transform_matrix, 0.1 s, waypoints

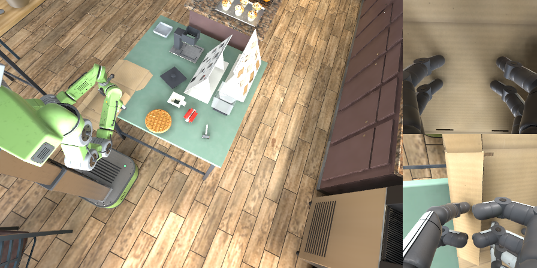R 388 -41 798, 0 24 -97, -2 97 24, 2, tips 0 -7 149, 18 11 108, -18 11 108, -18 -11 108. L 466 54 778, 0 1 -100, 1 -100 -1, 65, tips 18 41 147, 18 -40 147, -18 -46 147, -18 38 146. Base. Camera -22 -723 2064, 38 7 -92, 43 -89 11
right matrix: -1.000 -0.016 0.000 0.388 -0.016 0.969 0.245 -0.041 -0.004 0.245 -0.970 0.798; gripper: 0.002; thumb: 0.000 -0.007 0.149; index: 0.018 0.011 0.108; middle: -0.018 0.011 0.108; ring: -0.018 -0.011 0.108
left matrix: 1.000 0.008 0.003 0.466 0.008 -1.000 0.005 0.054 0.003 -0.005 -1.000 0.778; gripper: 0.065; thumb: 0.018 0.041 0.147; index: 0.018 -0.040 0.147; middle: -0.018 -0.046 0.147; ring: -0.018 0.038 0.146
base: 0.000 0.000 0.000

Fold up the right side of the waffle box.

right matrix: -1.000 -0.008 -0.011 0.388 -0.011 0.967 0.255 -0.036 0.009 0.255 -0.967 0.793; gripper: 0.000; thumb: 0.002 0.020 0.137; ring: -0.018 -0.011 0.110
left matrix: 1.000 0.014 -0.002 0.463 0.014 -1.000 -0.005 0.054 -0.002 0.005 -1.000 0.768; gripper: 0.064; index: 0.018 -0.038 0.147; middle: -0.018 -0.035 0.147; ring: -0.018 0.050 0.147
base: 0.000 0.001 0.000
